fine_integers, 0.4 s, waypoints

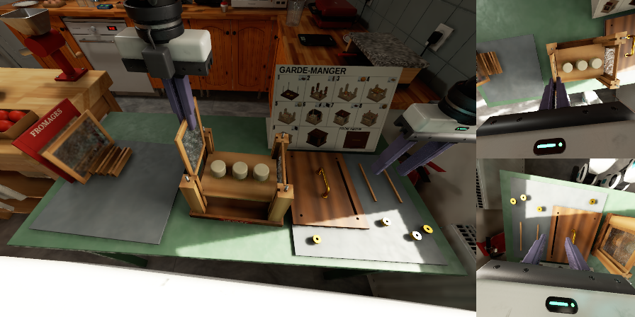R 415 -329 198, 0 1 -100, -4 100 0, 50. L 426 145 290, 0 0 -100, 0 -100 0, 5. Base. Head 6 53. Camera 144 8 547, 60 6 -80, 10 -99 0
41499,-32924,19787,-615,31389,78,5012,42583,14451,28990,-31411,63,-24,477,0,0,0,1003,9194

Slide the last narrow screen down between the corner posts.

41501,-32933,19782,-613,31389,79,5012,42627,14464,21917,-31416,61,-41,7,0,0,0,992,9192
